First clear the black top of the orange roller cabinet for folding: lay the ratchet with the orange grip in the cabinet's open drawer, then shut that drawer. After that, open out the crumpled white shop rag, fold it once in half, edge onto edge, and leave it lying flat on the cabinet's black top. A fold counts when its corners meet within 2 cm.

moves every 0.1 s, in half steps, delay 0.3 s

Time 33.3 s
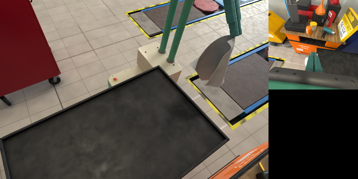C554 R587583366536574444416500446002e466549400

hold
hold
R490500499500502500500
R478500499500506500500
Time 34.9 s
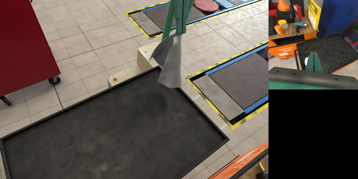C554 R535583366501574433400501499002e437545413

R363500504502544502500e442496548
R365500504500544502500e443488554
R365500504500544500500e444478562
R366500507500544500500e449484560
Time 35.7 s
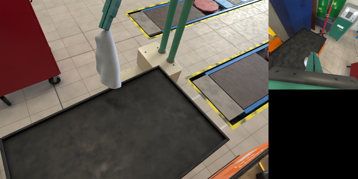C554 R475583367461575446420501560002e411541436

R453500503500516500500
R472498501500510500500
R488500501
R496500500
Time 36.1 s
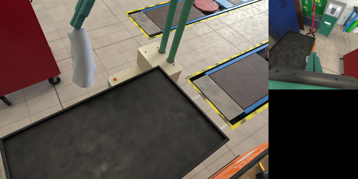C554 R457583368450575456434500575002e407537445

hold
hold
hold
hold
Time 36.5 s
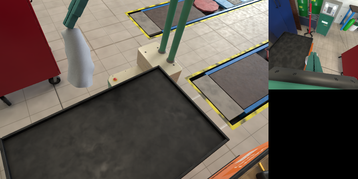C554 R455583368449575457436500577002e406537445

hold
hold
hold
hold
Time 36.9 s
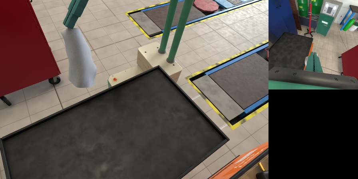C554 R455583368449575457436500577002e406537445

R500500502
hold
R500500500
R502500498
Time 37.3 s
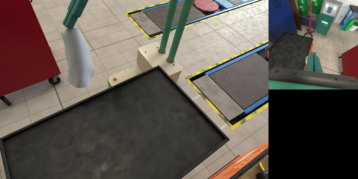C554 R455583369449575457436500577002e406537445

hold
hold
R502498500
R498500500
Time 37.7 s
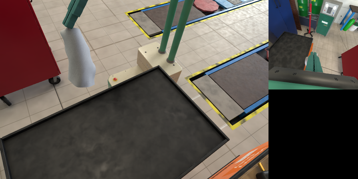C554 R454583368449575457436500577002e406537445

hold
R496500502
hold
hold
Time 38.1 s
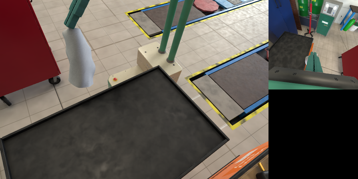C554 R455583368449575457436500577002e407537445

hold
hold
hold
hold
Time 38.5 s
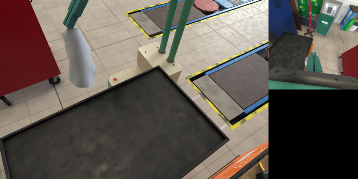C554 R455583369449575457436500577002e406537445

hold
hold
hold
hold
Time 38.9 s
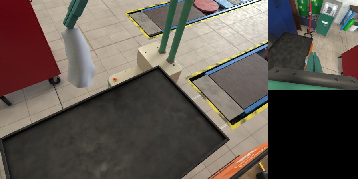C554 R455583369449575457436500577002e406537445

hold
hold
hold
hold
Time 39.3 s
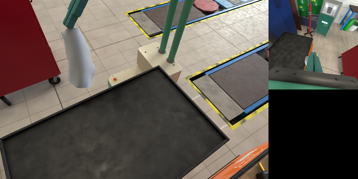C554 R455583369449575457436500577002e406537445

hold
hold
hold
R502500500
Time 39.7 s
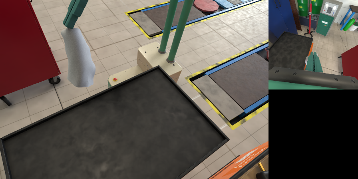C554 R455583369449575457436500577002e406537445

hold
hold
R500498500
hold
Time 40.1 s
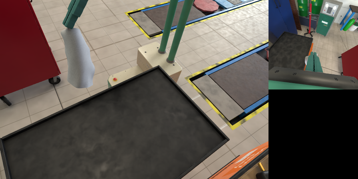C554 R455583369449575457436500577002e406537445

hold
hold
hold
hold
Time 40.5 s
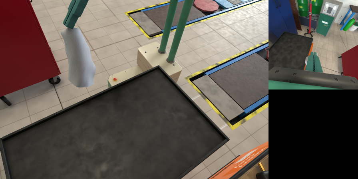C554 R455583369449575457436500577002e406537445

hold
hold
hold
hold
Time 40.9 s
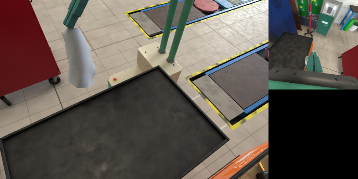C554 R455583369449575457436500577002e406537445

hold
hold
hold
hold
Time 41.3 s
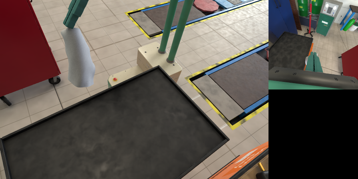C554 R455583369449575457436500577002e406537445

hold
hold
R500500500
hold
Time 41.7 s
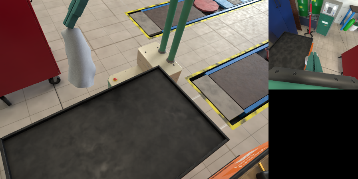C554 R455583368449575457436500577002e406537445

R498500500
R502500500
hold
hold
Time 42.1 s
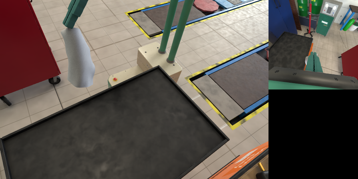C554 R455583369449575457436500577002e406537445

R504498500
R502498500
R496500500
R494500499
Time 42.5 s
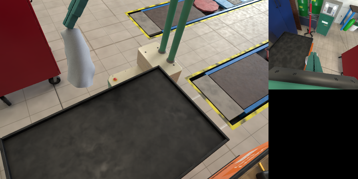C554 R455583369449575457436500577002e407537445

R494506501
R493520505
R491538509
R489562511
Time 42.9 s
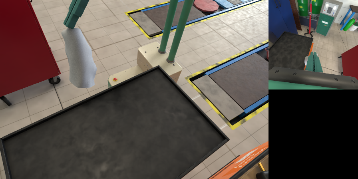C554 R455583368449575457436500577002e406537445

R489580511e482536500
R495586505e489536491
R506584497e499538476
R520578482502500502500e515538457
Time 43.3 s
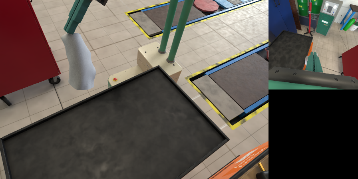C554 R453594370449575457436500577002e403544445

R532570469504500502500e531534441
R543560459505500505500e544528431
R547554455507500505500e558510430
R552550452507500507500e570486436
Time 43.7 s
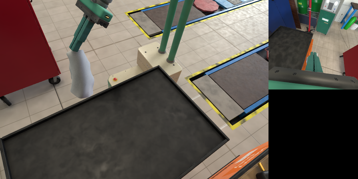C554 R455611368448574458436499577002e406551437

R550546451507498507500e570496438
R552548452509496507500e563520439
R552550454509494507500e563532441
R552548454509494507500e565532445
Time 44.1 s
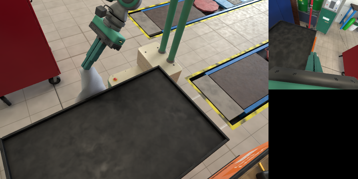C554 R466623358444574462437491577002e420552421

R554546454507494507500e566534449
R558548454507492507500e570534452
R561544457509488509500e572532456
R565542461509484509500e571530462
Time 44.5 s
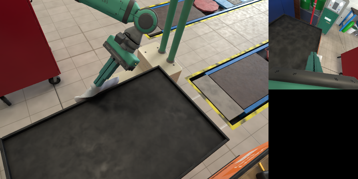C554 R476634348441573466435482574002e435559409

R569538462507482509500e568526468
R569538464507480509500e568526472
R571536464507480509500e569526474
R573534464507480509500e571526478
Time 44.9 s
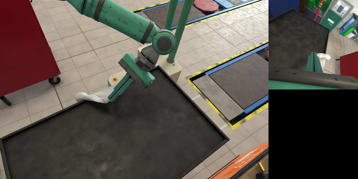C554 R490644339439571465430472566002e451566400

R576532467507480509500e573524480
R578526471505480507500e572520484
R580522473503482506500e574520488
R582518473501482506500e576520491
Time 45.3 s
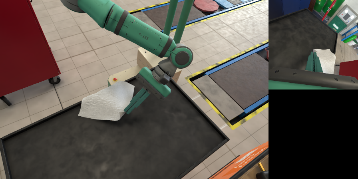C554 R506652331439569461424464553002e467572395

R584516473503482506500e577520493
R583516475503482508500e577520497
R583516475503482508500e578520501
R583514475501482506500e578520503
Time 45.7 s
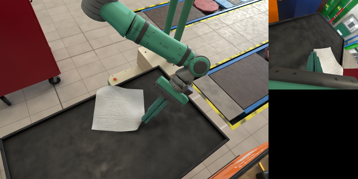C554 R524657325441567455420458542002e484576393

R577514479501484506500e568520506
R558510485502488504500e552516506
R535506490502492502500e532508504
R519502494
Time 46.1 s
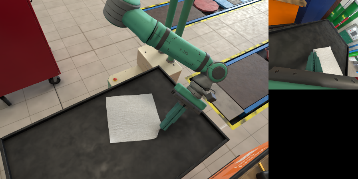C554 R541660319443565450418452531002e501581393

R508500499500498500500
hold
hold
hold
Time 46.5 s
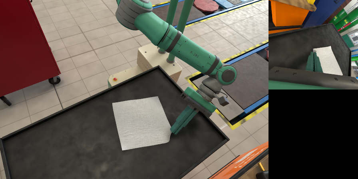C554 R549661317445565447417450526002e506582394

hold
hold
R500500502
R494500499
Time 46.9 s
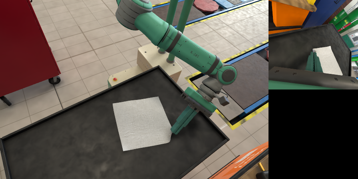C554 R548661317445565447417450526002e506582394

R494500499500500500500
R494500497
R496500498500500500511
hold
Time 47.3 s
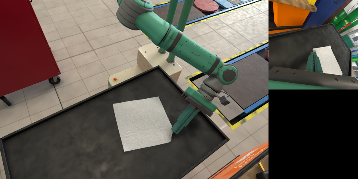C554 R549661318445565447417450526002e506582394

hold
hold
hold
R513494506
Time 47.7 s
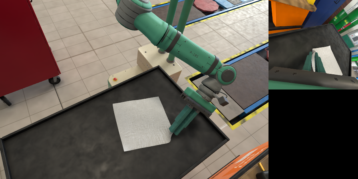C554 R548661317445565447417450526013e505582394

R527488507500500500503
R533478510502498498500
R525468511507496495514
R497452512516492488500e454454495
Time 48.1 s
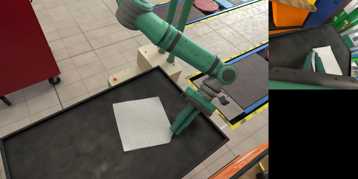C554 R551660318445565447417450526016e507582394

R460438512529488479512e400436492
R434440514537486472500e364442494
R425450520540482470510e353460503
R420468527542482469500e356480511
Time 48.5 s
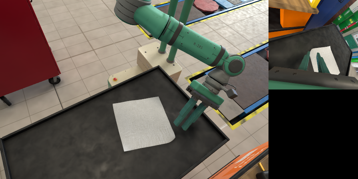C554 R550650320454575453412455515042e497574393

R420482531544482467509
R420490533546480467500
R419492535544480467503
R434496529535486474500
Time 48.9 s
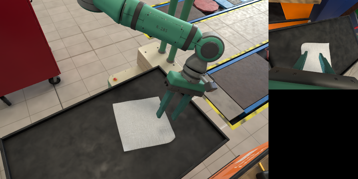C554 R534643326479594474403476492061e467569395

R456498519524492483500
R481498512513496491500e483504506
hold
hold
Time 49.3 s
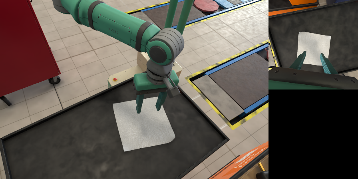C554 R520642332499600498403499477064e450575399

hold
hold
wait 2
R500500500
hold
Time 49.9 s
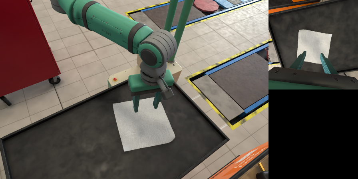C554 R520641332501600500403501477064e449574399

hold
R500502498500488500500
R500504498500476500500
R500508498500458500500
R500510498500440500500e502506498
R500514498500430500500e502506498
R498512498500426500500e502508498
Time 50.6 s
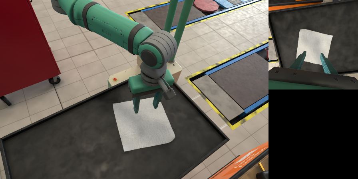C554 R520642332501600500406500465064e450575399

R498514498500424500500e502512498
R500512498498424502500e502510498
R500514496498426502500e502510498
R502512498500426500500e502510498
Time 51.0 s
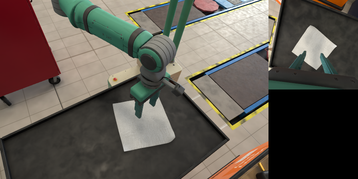C554 R519645331501600501437501422064e450577399

R502512498500428500500e502510498
R504510498500432500500e504508498
R506508499500448500500e506506499
R502506498500468500500e502502498
